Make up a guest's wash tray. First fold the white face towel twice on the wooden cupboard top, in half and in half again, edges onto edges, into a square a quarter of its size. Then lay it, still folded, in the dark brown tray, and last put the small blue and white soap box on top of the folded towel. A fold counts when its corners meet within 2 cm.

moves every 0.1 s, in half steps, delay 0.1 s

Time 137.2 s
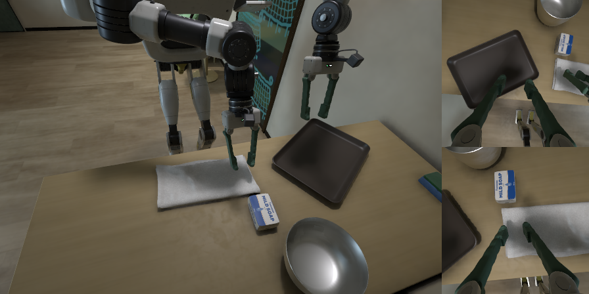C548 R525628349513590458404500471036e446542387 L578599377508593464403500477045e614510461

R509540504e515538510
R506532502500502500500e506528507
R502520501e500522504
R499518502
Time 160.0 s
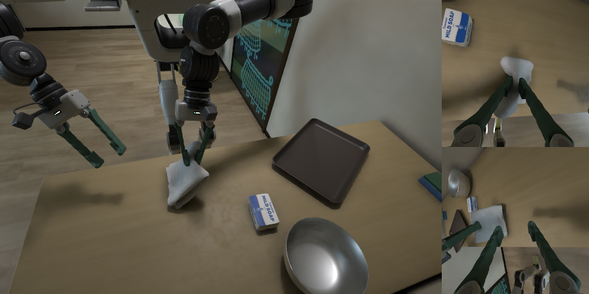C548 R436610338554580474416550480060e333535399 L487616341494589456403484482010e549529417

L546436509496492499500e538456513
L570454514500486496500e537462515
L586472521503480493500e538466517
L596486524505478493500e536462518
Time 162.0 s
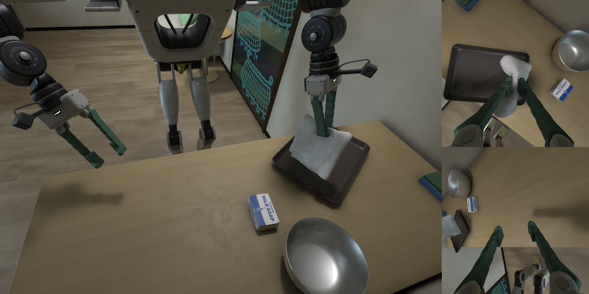C548 R436610338554580474416550480060e333535399 L581599358530590469430499429009e593507441

L531502503501492498500e507502505
L514500501
L504500501
hold
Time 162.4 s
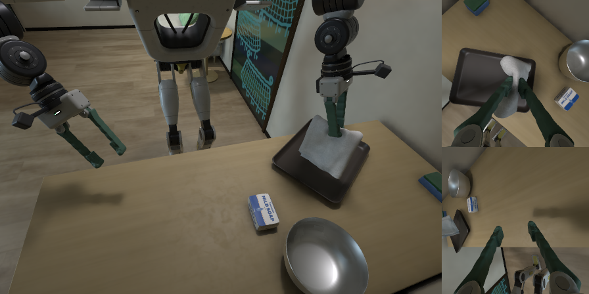C548 R436610338553580474416550480060e334534399 L589599359532590471433500426009e595507442

L500498500
hold
hold
hold
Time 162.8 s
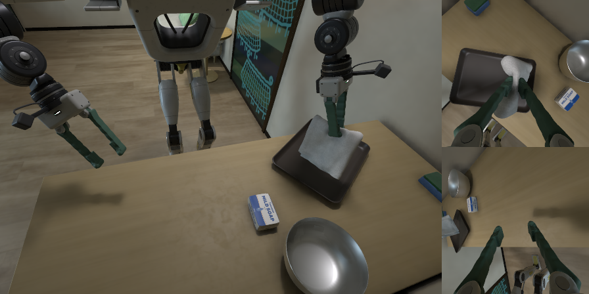C548 R436610338553580474416550480060e334534399 L589599359532590471433500426009e595507442

hold
hold
hold
L500500500
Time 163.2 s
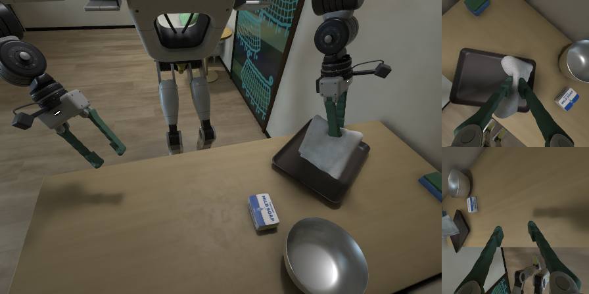C548 R436610338554580474416550480060e334534399 L589599359532590471433500426009e595507442

hold
hold
hold
hold
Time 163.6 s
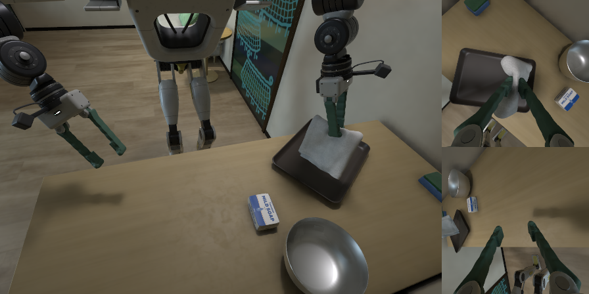C548 R436610338553580474416550480060e334534399 L589599359532590471433500426009e595507442

hold
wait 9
L500502500
L507520498
L513538499
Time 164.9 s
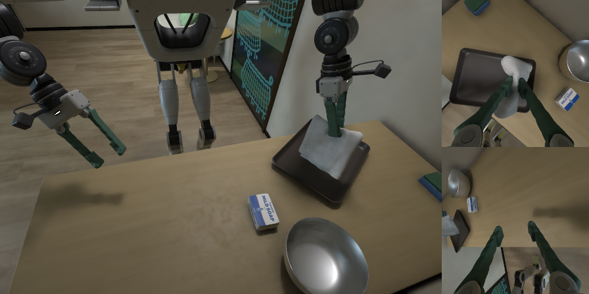C548 R436610338554580474416550480060e334534399 L589599359532590471433500426009e595507442

L520548508
L523548518
L527546525
L528546532
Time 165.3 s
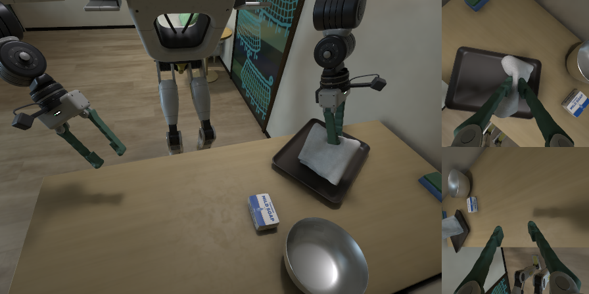C548 R436610338553580474416550480060e334534399 L593609360533590471433500426009e598513443

L527544534
L527544534e527516524
L528544532
L527542530
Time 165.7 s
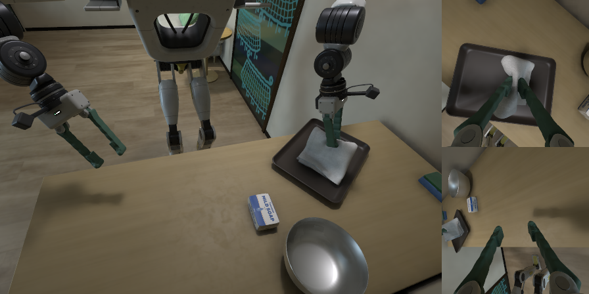C548 R436610338554580474416550480060e333535399 L599619367533590471433500426009e605518447

L525542529
L527540530
L523538528
L520534525
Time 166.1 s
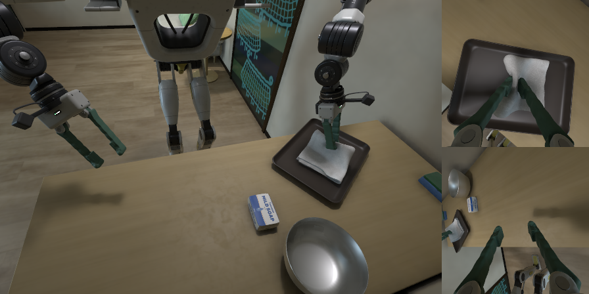C548 R436610338554580474416550480060e333535399 L605628374533590471433500426009e611523452

L519532523
L516526519
L511516511
L503506503
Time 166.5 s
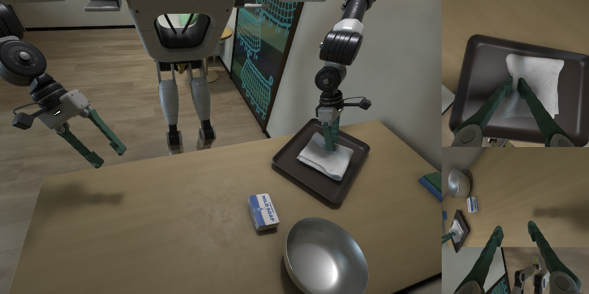C548 R436610338554580474416550480060e333535399 L609635379532590471433500426009e614527456

hold
hold
L503500503500500500511
L508500507500500500527
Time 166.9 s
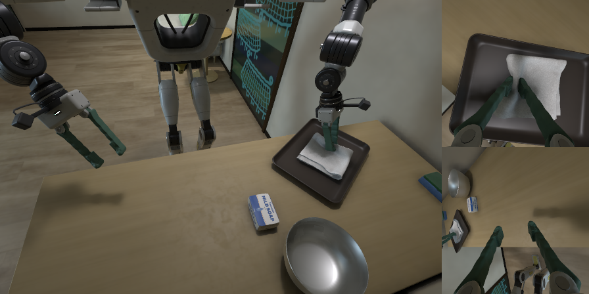C548 R436610338554580474416550480060e334535399 L610636379532590471433500426009e615527457

L511498511
L511494511500498500530
L509486510
L506474507
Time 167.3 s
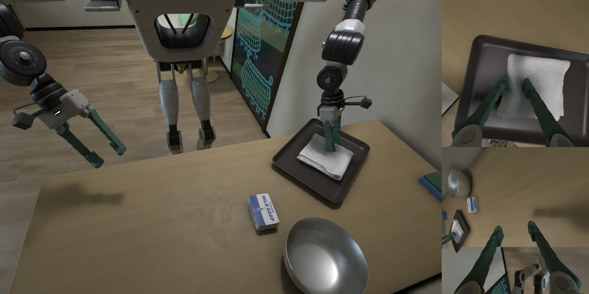C548 R436610338554580474416550480060e333535399 L612635381532590471433500426040e616527459

L500456500
L490444492502500501515
L468452477504502501500
L449466461503504503525
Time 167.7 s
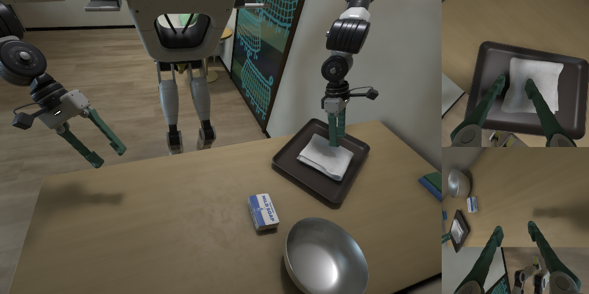C548 R436610338554580474416550480060e333535399 L612626381532590471433500426054e617522461

L439480453505504504500
L434488449505504504515
L435492451503504503500
L438492454503504503500e451492449
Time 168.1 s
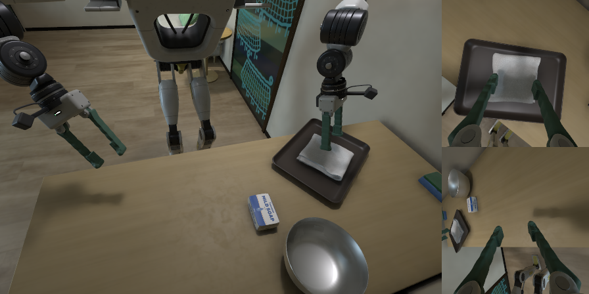C548 R436610338553580474416550480060e334535399 L599621372529592473431500428084e609520451

L452494464503504503500
L465494474
L482500486500502500500
hold
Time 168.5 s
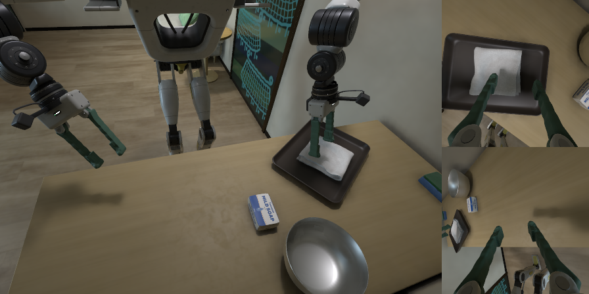C548 R436610338553580474416550480060e334534399 L587620364526593474429500429084e600519442

hold
hold
L487504516510498513460
L473510530521496523460
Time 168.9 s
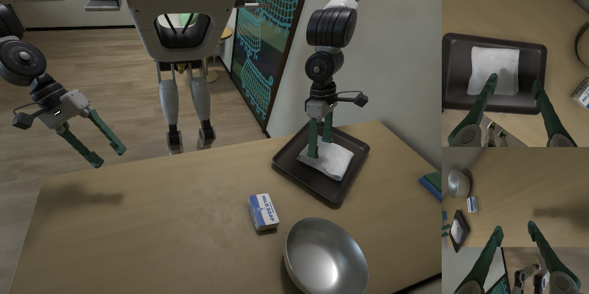C548 R436610338553580474416550480060e333534399 L587620363526593474429500430084e600519442

L468512537524494527460
L468514537524494527500
L471516536523494524460
L471522531520496521460e494504489
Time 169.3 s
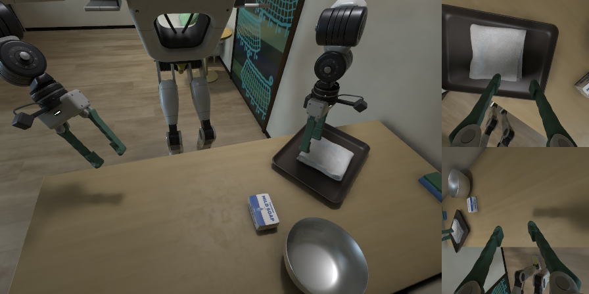C548 R436610338553580474416550480060e334534399 L581622371509599490432499427062e600521441

L475530525512498513460e492496493
L482532519505498504466
L490520509
hold
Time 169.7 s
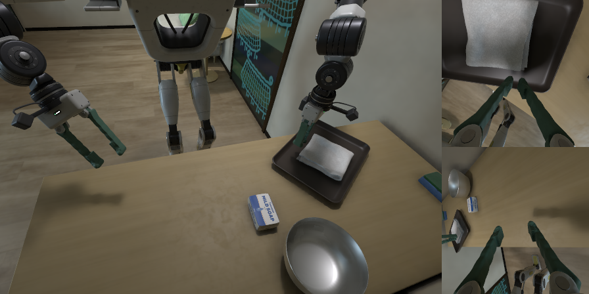C548 R436610338554580474416550480060e334534399 L575628377500600500433500425005e599522440

hold
hold
L501514503
L501526503
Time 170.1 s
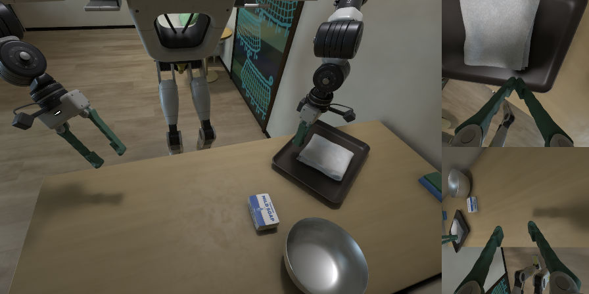C548 R436610338553580474416550480060e334534399 L575629377500600500434500425000e599523440

L502532501498502499500
L501528498
L502526501
L502520501
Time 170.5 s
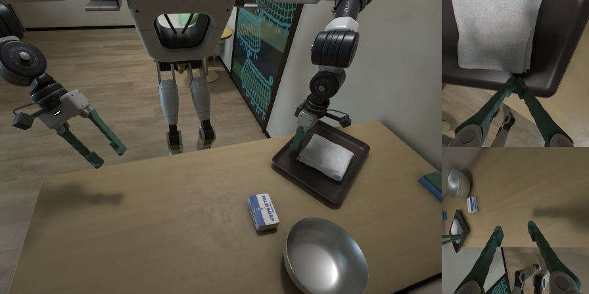C548 R436610338553580474416550480060e334534399 L575635377500600500433500426000e599527439

L503512497
L506504491
L506500490
L504500489
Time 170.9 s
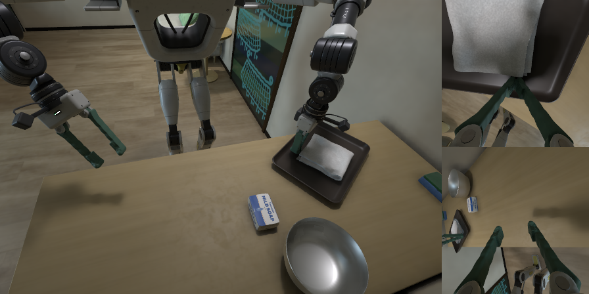C548 R436610338553580474416550480060e334534399 L576638376500600500433500426000e599529439

L506500490
L506500491
hold
hold
